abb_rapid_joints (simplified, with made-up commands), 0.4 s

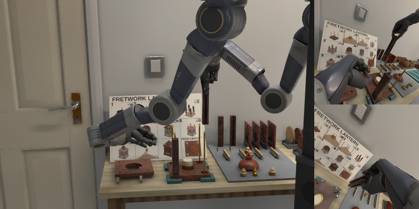R joints -26 30 0 98 -30 -102 41, 511 -95 304, 0 0 -100, 88 -48 0, 8, tips 15 30 124, 16 62 126, 6 45 63, -10 42 56, -22 42 51. L joints 21 39 11 23 62 -94 -60, 502 167 146, -36 -79 -49, -83 51 -22, 11, tips 15 -34 124, 21 -60 126, 4 -60 125, -12 -60 122, -28 -62 109. Torso joints 771. Base. Camera -661 887 581, 82 -53 -21, -54 -84 -3
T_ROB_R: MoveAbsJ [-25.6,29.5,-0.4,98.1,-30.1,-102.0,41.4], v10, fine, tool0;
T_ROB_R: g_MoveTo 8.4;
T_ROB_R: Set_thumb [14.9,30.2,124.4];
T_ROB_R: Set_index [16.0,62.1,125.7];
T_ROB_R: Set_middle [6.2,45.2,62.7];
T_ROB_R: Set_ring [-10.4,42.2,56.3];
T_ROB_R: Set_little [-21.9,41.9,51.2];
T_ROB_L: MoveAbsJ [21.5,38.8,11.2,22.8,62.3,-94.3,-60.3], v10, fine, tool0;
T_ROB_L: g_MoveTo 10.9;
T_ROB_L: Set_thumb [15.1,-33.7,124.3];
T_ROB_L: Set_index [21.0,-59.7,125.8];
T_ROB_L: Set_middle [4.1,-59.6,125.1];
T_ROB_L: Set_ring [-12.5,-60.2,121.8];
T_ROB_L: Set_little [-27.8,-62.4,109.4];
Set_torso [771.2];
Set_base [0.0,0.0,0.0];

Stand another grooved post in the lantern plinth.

T_ROB_R: MoveAbsJ [-32.2,34.1,-3.4,97.8,-33.1,-110.3,45.9], v200, fine, tool0;
T_ROB_R: g_MoveTo 0.0;
T_ROB_R: Set_thumb [17.2,53.3,116.3];
T_ROB_R: Set_index [19.4,38.9,116.7];
T_ROB_R: Set_middle [6.2,45.3,62.6];
T_ROB_R: Set_ring [-10.6,42.4,56.2];
T_ROB_R: Set_little [-21.5,42.0,51.1];
T_ROB_L: MoveAbsJ [21.4,38.8,11.2,23.0,62.4,-94.2,-60.3], v10, fine, tool0;
T_ROB_L: g_MoveTo 10.5;
T_ROB_L: Set_thumb [15.2,-33.8,124.3];
T_ROB_L: Set_index [21.0,-59.6,125.8];
T_ROB_L: Set_middle [4.1,-59.2,125.6];
Set_base [-0.1,0.0,0.0];
